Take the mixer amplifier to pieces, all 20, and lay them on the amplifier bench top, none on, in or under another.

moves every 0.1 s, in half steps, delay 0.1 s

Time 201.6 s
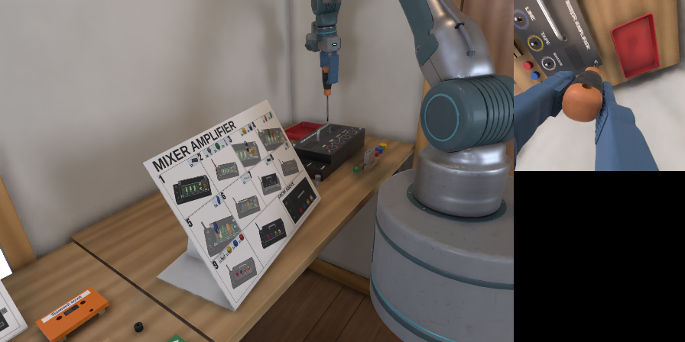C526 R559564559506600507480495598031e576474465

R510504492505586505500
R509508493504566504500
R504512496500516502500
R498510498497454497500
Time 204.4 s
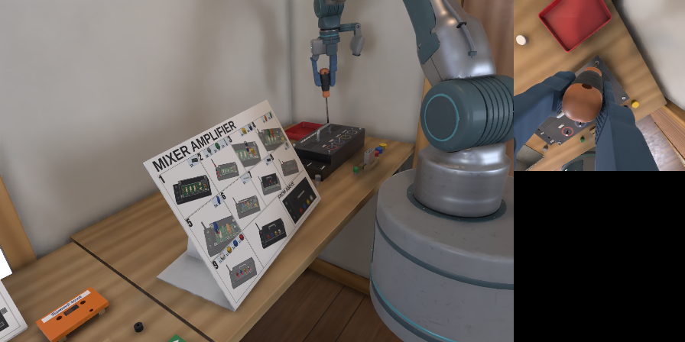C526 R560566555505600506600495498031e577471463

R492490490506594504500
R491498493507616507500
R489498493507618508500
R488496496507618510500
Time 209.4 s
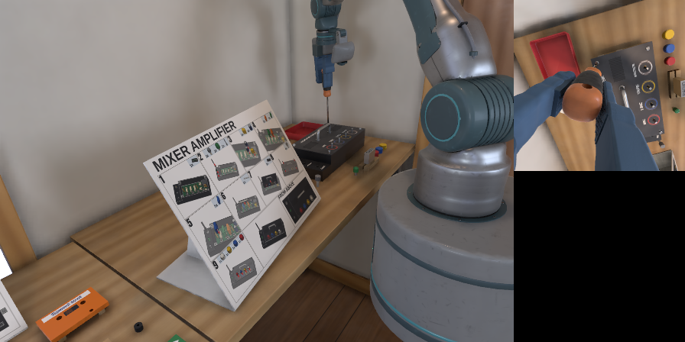C526 R558567554505600507555504417031e577471462

R512500502492378491500
R510500503493380490500
R505494502497406493500
R502484500499454496500
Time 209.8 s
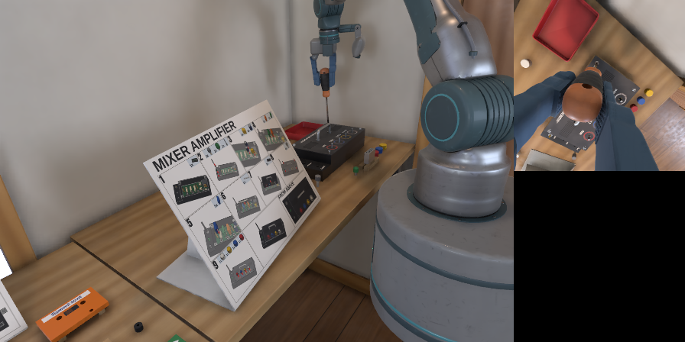C526 R560567555505600507599496489031e577471463

R500480496502514500500
R496486492504574504500
R493494488506608508500
R489498490506618509500
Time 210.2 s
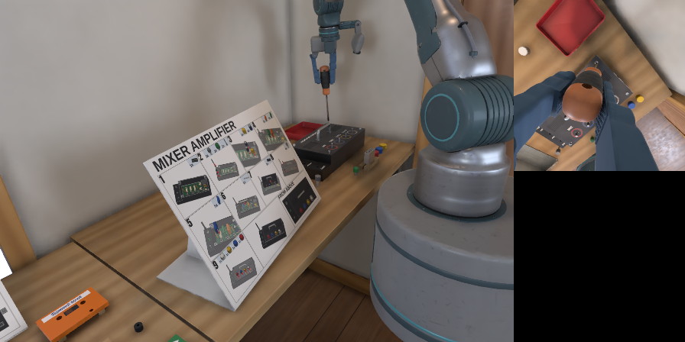C526 R560564555506600507594497465031e577470462

R490496494506620508500
R489498496506620508500
R488498499506618509500
R490496502507618510500
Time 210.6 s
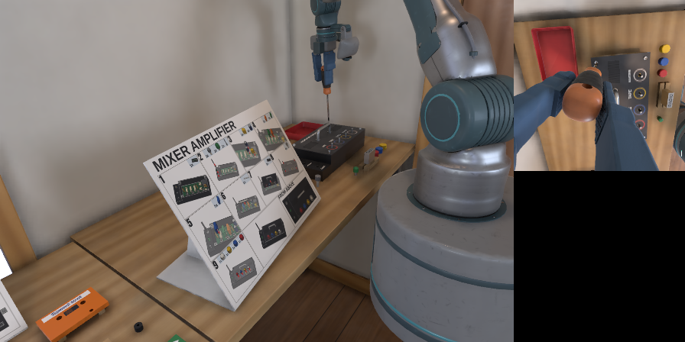C526 R557565554506600507532504405031e576471462

R493496505508620510500
R494496506508620508500
R495496505506620509500
R497496508506618508500
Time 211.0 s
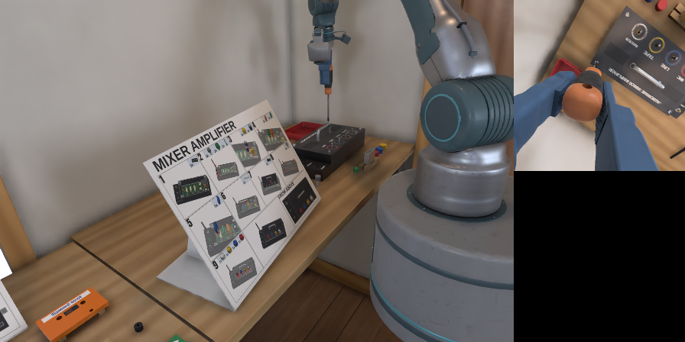C526 R555565556506600507446509416031e575472463

R502496509508618509500
R502496507508620509500
R504494506507620508500
R505494505507620508500
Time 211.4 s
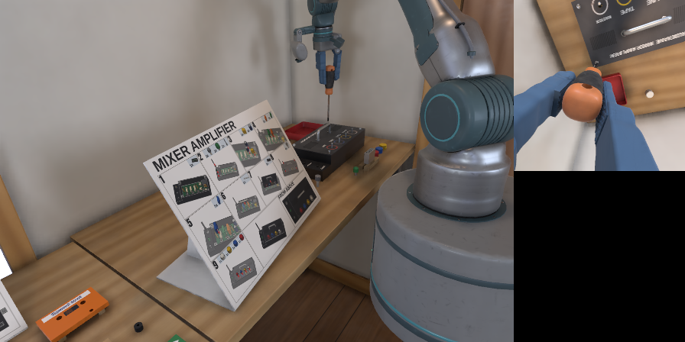C526 R556564558505600507401506490031e575474465

R508496504508620508500
R511496502508620508500
R512494501508620507500
R512494498506620508500
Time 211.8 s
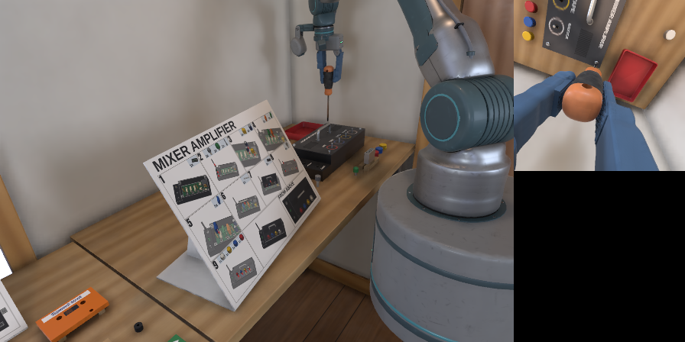C526 R557564559505600507430499572031e576474465

R509496495505592506500
R506496496504546502500
R501496496
hold
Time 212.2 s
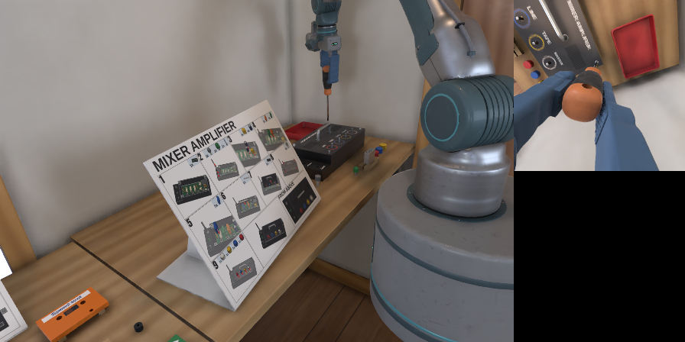C526 R559564559506600507478495597031e576474465

hold
R505500495503550505500
R510506492504592507500
R509510493503570506500
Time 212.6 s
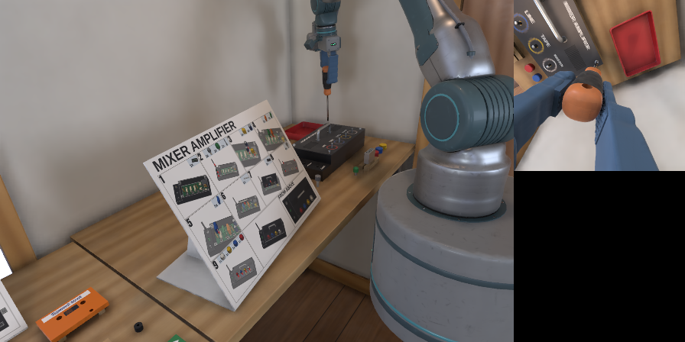C526 R559565559506600507502493600031e577474465

R502512498502516502500
R496508501499454496500
R492506502496406493500
R490504503493382493500
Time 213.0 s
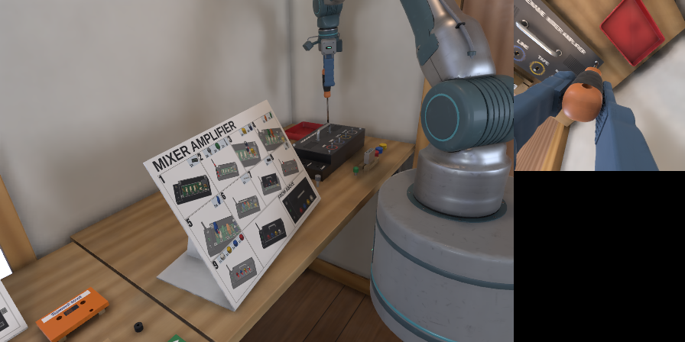C526 R559566559506600507498493600031e576474466

R490504501493378493500
R491504497494378493500
R490504493494378491500
R490504490494378491500
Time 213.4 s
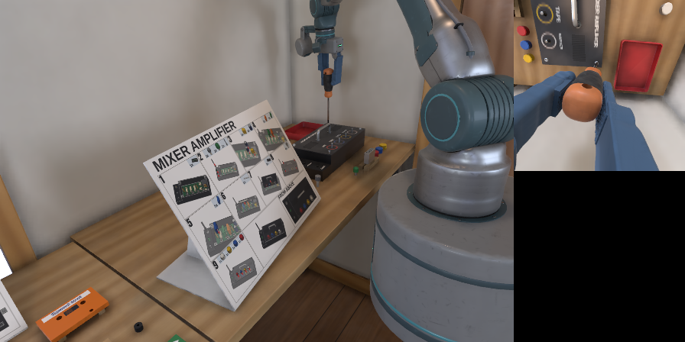C526 R557566559505600507421500561031e575475466

R493504488493378492500
R496504487493378492500
R497504488491378491500
R500504488491378491500
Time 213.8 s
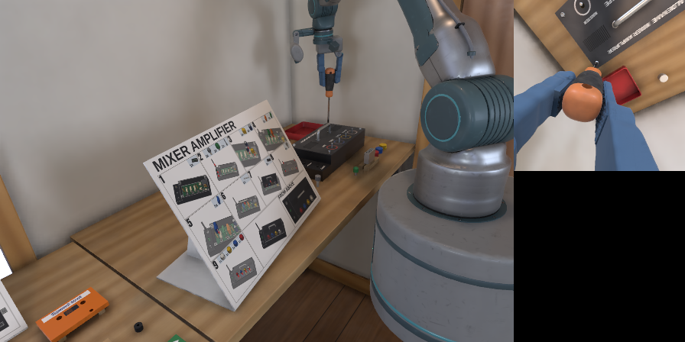C526 R556567558505600508403507476031e575474465

R501504485493380491500
R504504486494380491500
R504504487493378490500
R507504489492378491500
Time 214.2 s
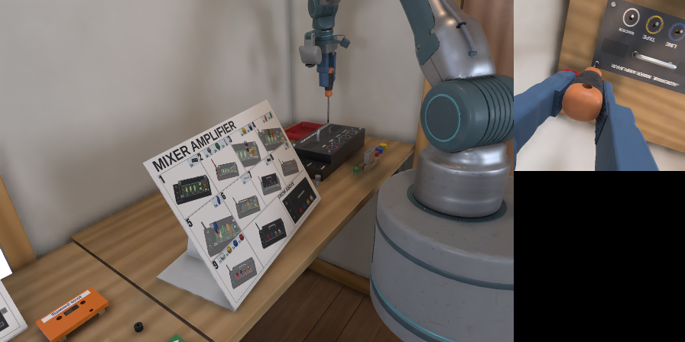C526 R556567555505600508458509410031e575472463

R510502491492378490500
R511502493493378491500
R513502496493378491500
R513502499493380491500
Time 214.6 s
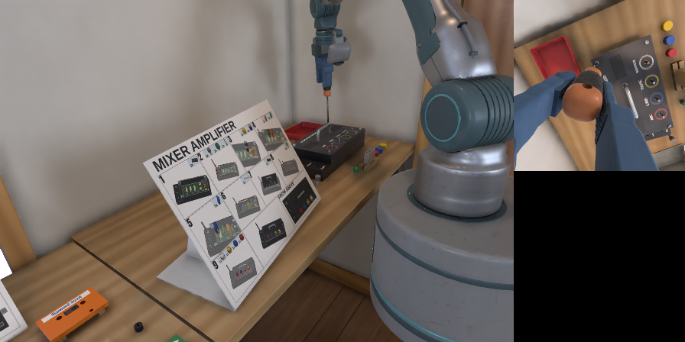C526 R558567554505600507545504411031e576471462

R512502500494380491500
R510502502495378489500
R508502502497386490500
R506500500498428494500
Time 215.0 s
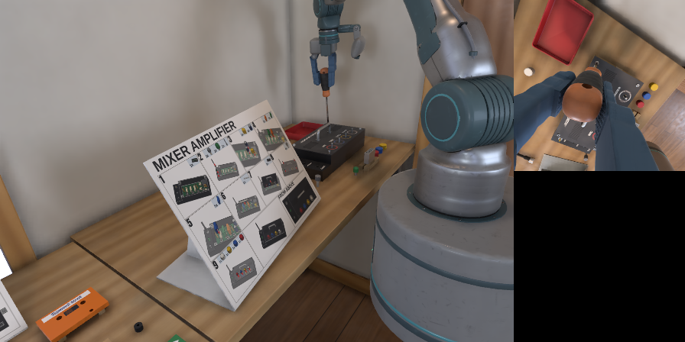C526 R560566555505600507598496479031e577472463

R504496500500472498500
R502492498
R500486496
R500478496
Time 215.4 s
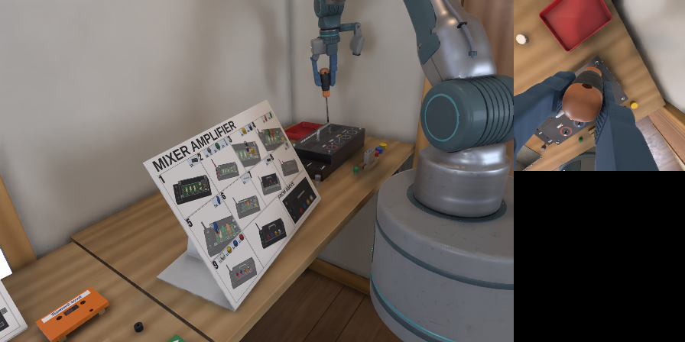C526 R560566555505600506600495501031e577471463

R502476496
R502484496
hold
R500496498
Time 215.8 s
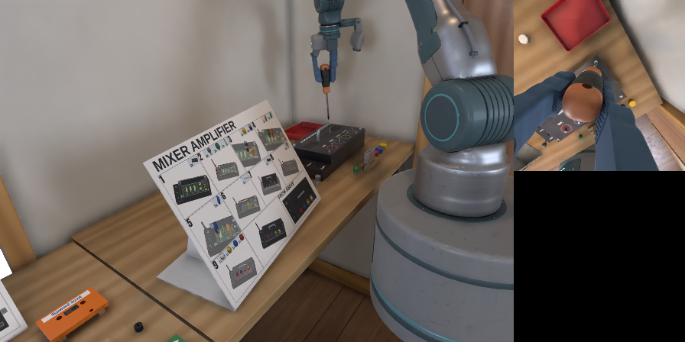C526 R560563555505600507600495501031e578470462

hold
R500494496500502500500
R502486494500508500500
R506476492500520500500
R510476490498548500500
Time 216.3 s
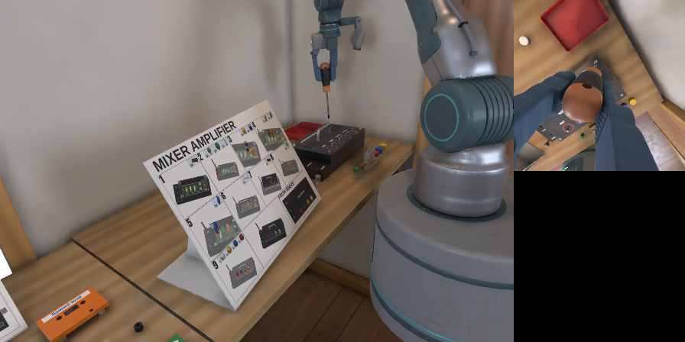C526 R561561555506600506600494493031e578470461

R513482489498578500500
R516488487498594500500
R516488486498600501500
R516490484498604501500
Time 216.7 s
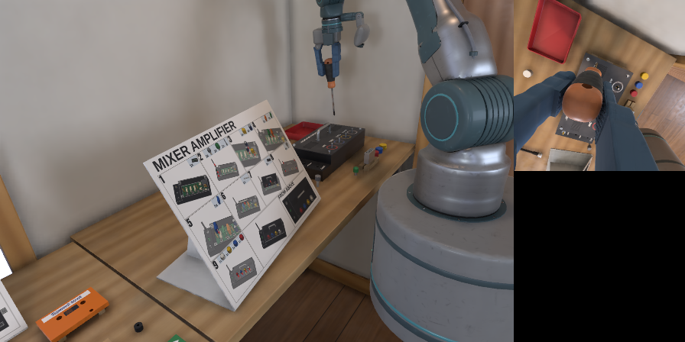C526 R564558553508600500575494434031e579470462

R517492483498604501500
R518492483499604502500
R517492484499604502500
R517492484499602502500
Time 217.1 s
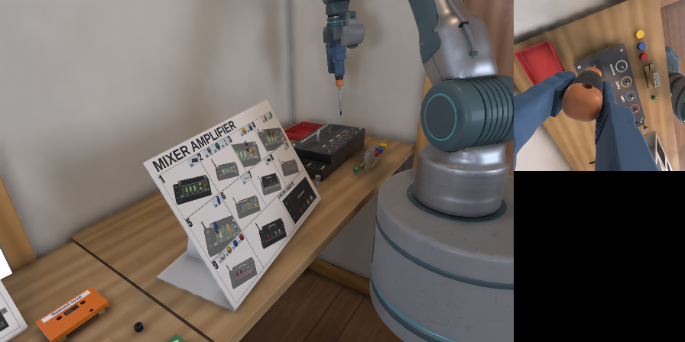C526 R568557550505600494507494400031e581470462

R515494485500602502500
R515494486500604504500
R517498486499604504500
R517498486501602502500
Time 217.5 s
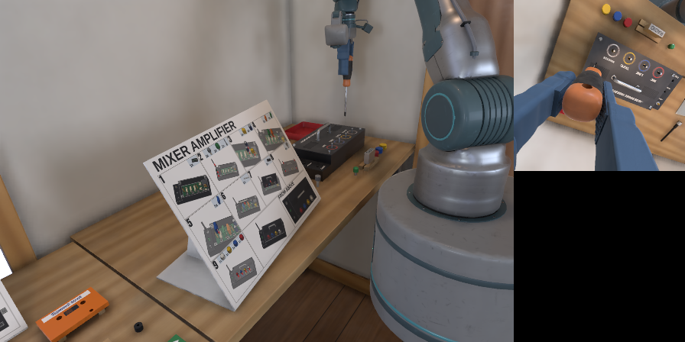C526 R571557547497600493436493424031e584468460

R517498486501602502500
R516498487502602501500
R516500486502604501500
R519498487502604501500
